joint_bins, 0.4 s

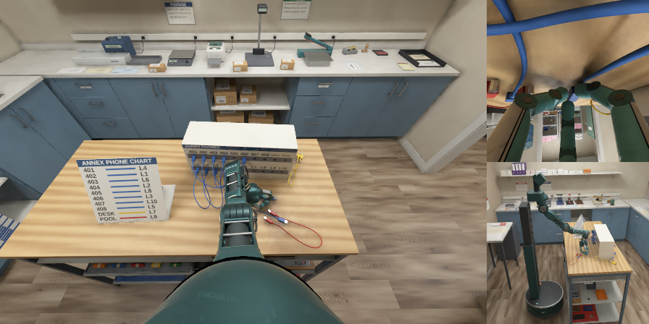R joints -4 39 39 -22 -108 39, 536 -109 22, 14 -70 -70, 89 -22 40, 12, tips 0 -8 152, 17 10 151, -14 8 152. Torso joints 815. Base. Head 0 50. Camera 107 0 805, 64 0 -77, 0 -100 0

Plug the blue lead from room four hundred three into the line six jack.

125 128 130 130 126 129 26 128 128 128 131 129 130 128 128 128 128 128 128 128 128 128
